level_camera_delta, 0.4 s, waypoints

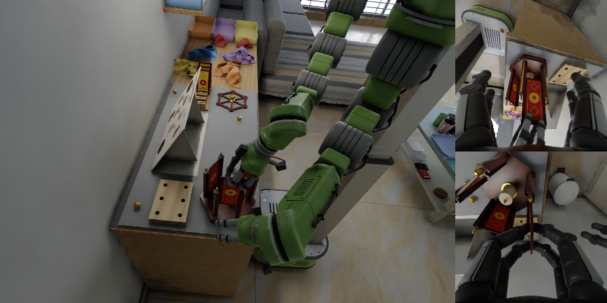R 65 581 422, -39 92 1, -5 -1 -100, 0, tips 19 -5 145, 18 8 145, -18 7 146, -18 -6 145. L 101 616 297, -10 87 49, -98 0 -20, 126, tips 18 74 147, 18 -74 147, -18 -74 147, -18 74 147. Base. Camera 1645, 6 74 67, 100 -8 0

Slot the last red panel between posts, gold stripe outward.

R499510500500500500500t500529480i500459468m500457465r500541468 Lt500500500i500500500m500500500r500500500 B500500500
